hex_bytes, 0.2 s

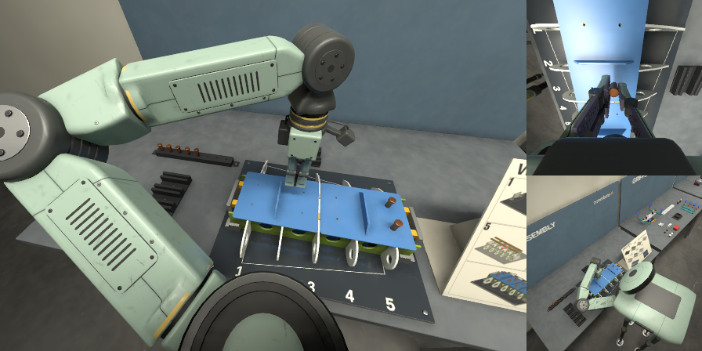R 75 344 299, 0 100 0, 20 0 98, 13. Base. Head 0 49. Camera 482, 0 75 66, 100 0 0

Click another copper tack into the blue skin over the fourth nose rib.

5FA7097DF807809800FFF800800800800800
